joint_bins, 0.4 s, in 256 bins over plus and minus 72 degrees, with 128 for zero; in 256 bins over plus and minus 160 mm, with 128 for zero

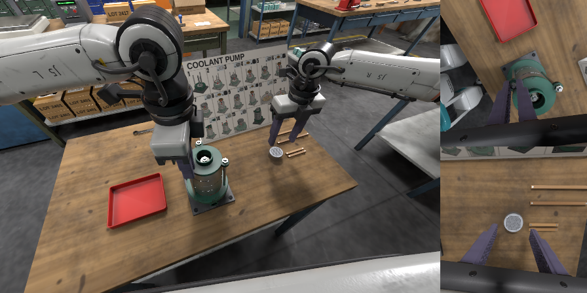R joints 92 49 -97 94 -89 85 -140, 495 -262 95, 0 0 -100, 9 -100 0, 64. L joints 95 21 -82 112 -82 97 -3, 356 37 185, 0 0 -100, 100 -8 0, 12. Torso joints 351. Base. Head -7 50. Camera 146 -10 515, 63 -8 -77, -12 -99 0

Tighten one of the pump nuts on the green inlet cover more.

128 128 128 128 128 128 128 128 128 127 129 127 129 129 113 14 126 128 128 128 128 128
